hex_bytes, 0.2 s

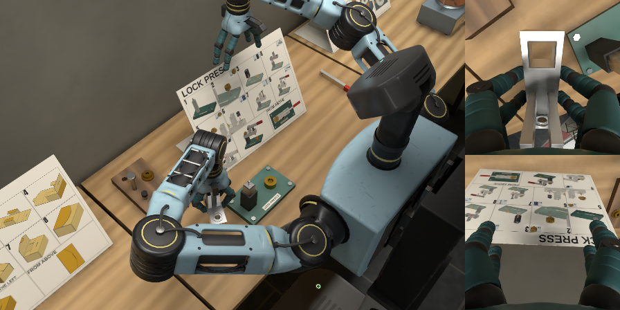R 14 820 1032, 0 100 0, -68 0 -73, 112, tips 19 -66 131, 19 66 131, -19 66 131, -19 -66 131. L -53 1033 687, 0 100 0, 96 0 28, 33, tips 19 24 130, 19 -25 131, -19 -25 130, -19 24 130. Base. Camera 1156, 0 78 63, 100 0 0

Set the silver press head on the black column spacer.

80080080080080080000080080080080080080080080080080080080081982A7868077F1AA1D54800800800800800800800800800800800800800800800
